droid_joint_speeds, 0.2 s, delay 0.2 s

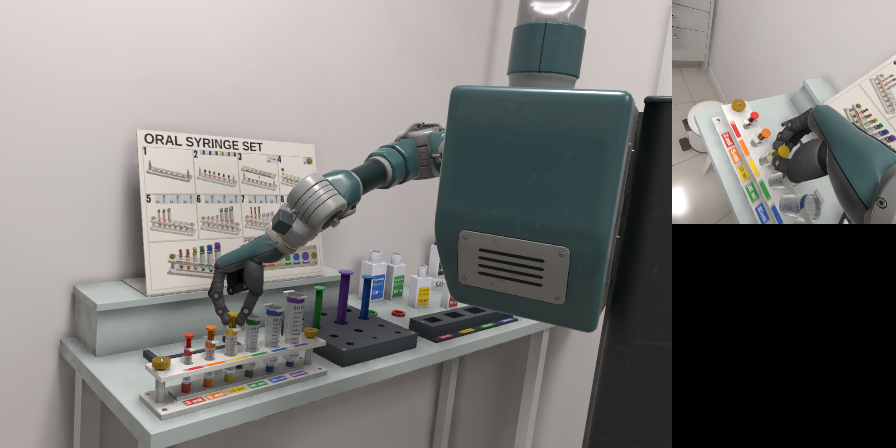R joints 92 41 -110 126 -140 61 -95, 469 -14 123, 1 7 -100, 95 31 3, 6, tips 15 35 124, 24 55 125, 6 58 125, -10 42 56, -22 41 51. Torso joints 754. Base. Camera -87 645 411, 50 -85 -15, -85 -52 10

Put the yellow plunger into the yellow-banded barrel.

[0.00, 0.01, 0.00, 0.00, 0.00, -0.01, -0.01, 1.00, 0.000, 0.000, 0.000, 0.000, 0.000, 0.000, 0.000, 0.000, 0.000, 0.000, 0.000, 0.000, 0.000, 0.000, 0.000, 0.000, 0.000, 0.000, 0.00]
